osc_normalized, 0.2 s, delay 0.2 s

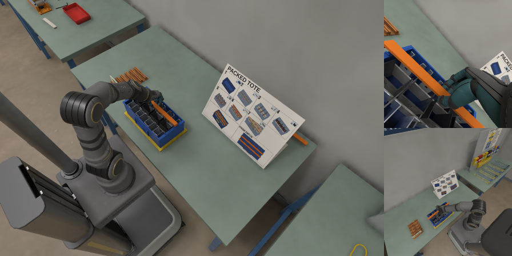R 396 175 130, -4 0 -100, 100 0 -4, 14, tips 14 24 105, 19 50 106, 3 51 105. Base. Camera 61 -450 1031, 36 39 -85, 74 -67 0

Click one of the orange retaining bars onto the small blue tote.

[0.002, 0.000, -0.008, -0.004, -0.005, -0.006, 1.00, 0.000, 0.000, 0.000, 0.000, 0.000, 0.000, 0.000, 0.000, 0.000, 0.000, 0.000, 0.000]
